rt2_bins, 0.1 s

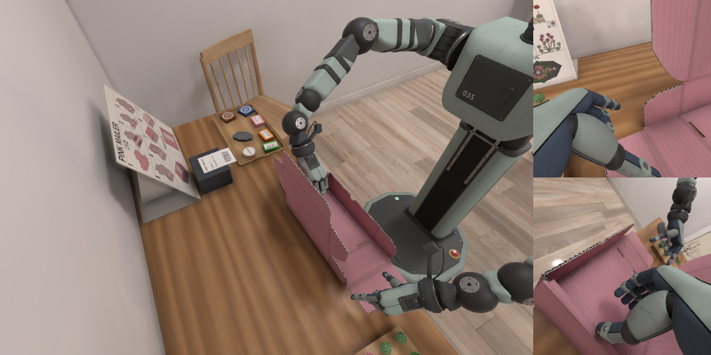R 586 -88 884, 1 -2 -100, -7 100 -2, 38, tips 13 14 105, 18 64 105, 3 64 105, -10 65 103. L 626 215 859, 5 -64 -76, -100 -7 0, 61, tips 12 11 103, 13 -89 104, 5 -37 62, -8 -34 55. Base. Camera 907 317 1528, -25 -60 -76, -89 45 -6

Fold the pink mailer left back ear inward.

0 129 130 139 128 128 121 108 128 125 128 128 131 128 128 131 128 128 131 128 129 128 127 128 128 128 63 128 128 128 128 128 128 128 128 128 128 128 128 128 128 128
